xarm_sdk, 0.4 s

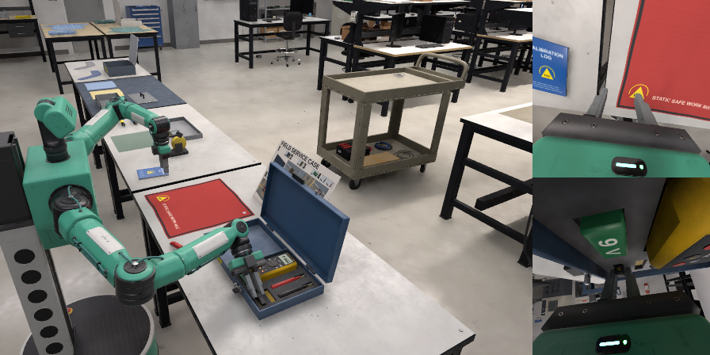R 561 -632 38, 6 -76 -64, 100 8 0, 15. L 457 199 120, 0 0 -100, 7 -100 0, 50. Base. Camera 175 -1498 942, 38 80 -46, 91 -42 2
right.set_servo_cartesian([561.4, -632.2, 37.8, 179.9, 50.0, 94.5])
right.set_gripper_position(117)
left.set_servo_cartesian([456.9, 198.8, 119.6, -180.0, 0.1, 4.2])
left.set_gripper_position(387)
base.move(0.0, 0.0, 0.0)

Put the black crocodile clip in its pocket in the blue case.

right.set_servo_cartesian([560.3, -632.3, 36.0, 179.9, 49.9, 94.5])
right.set_gripper_position(98)
left.set_servo_cartesian([456.7, 198.8, 119.7, -180.0, 0.0, 4.2])
base.move(0.0, 0.1, 0.0)
